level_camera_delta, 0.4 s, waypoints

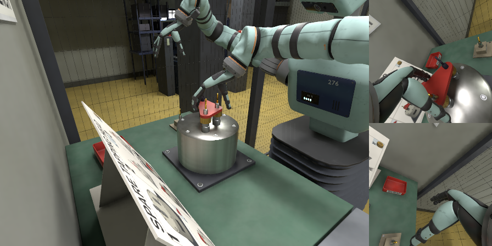R -58 105 773, 0 100 0, -100 0 5, 81, tips 13 -11 103, 18 89 104, 3 90 105. L 76 230 568, 0 100 0, 100 0 -1, 81, tips 13 10 103, 18 -89 104, 3 -90 105. Base. Camera 429, -1 44 90, 100 3 0

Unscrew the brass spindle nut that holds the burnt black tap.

R500500500t500500500i500500500m500500500 L500500500500500500479t500485501i500515501m500515500
